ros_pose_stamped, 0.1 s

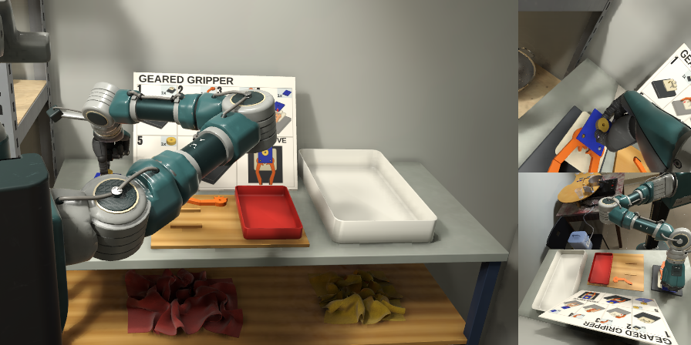R 563 -276 84, 0 -1 -100, 94 -33 0, 11, tips 16 29 124, 15 65 126, 6 44 69, -10 40 60, -21 40 55. Base. Camera -683 12 656, 80 -45 -41, -46 -89 7
pose: {position: {x: 0.5635, y: -0.2762, z: 0.0843}, orientation: {x: 0.817, y: 0.577, z: -0.003, w: 0.004}}
gripper: {position: 0.0111}
thumb: {thumb_x: 0.0160, thumb_y: 0.0286, thumb_z: 0.1239}
index: {index_x: 0.0150, index_y: 0.0653, index_z: 0.1257}
middle: {middle_x: 0.0063, middle_y: 0.0442, middle_z: 0.0687}
ring: {ring_x: -0.0097, ring_y: 0.0399, ring_z: 0.0605}
little: {little_x: -0.0211, little_y: 0.0399, little_z: 0.0549}
base: {forward: 0.0000, left: 0.0000, turn_left: 0.000}

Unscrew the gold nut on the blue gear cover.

pose: {position: {x: 0.5629, y: -0.2773, z: 0.0841}, orientation: {x: 0.670, y: 0.742, z: -0.002, w: 0.003}}
gripper: {position: 0.0000}
thumb: {thumb_x: 0.0166, thumb_y: 0.0448, thumb_z: 0.1192}
index: {index_x: 0.0181, index_y: 0.0462, index_z: 0.1197}
middle: {middle_x: 0.0063, middle_y: 0.0442, middle_z: 0.0666}
ring: {ring_x: -0.0098, ring_y: 0.0400, ring_z: 0.0593}
little: {little_x: -0.0209, little_y: 0.0401, little_z: 0.0532}
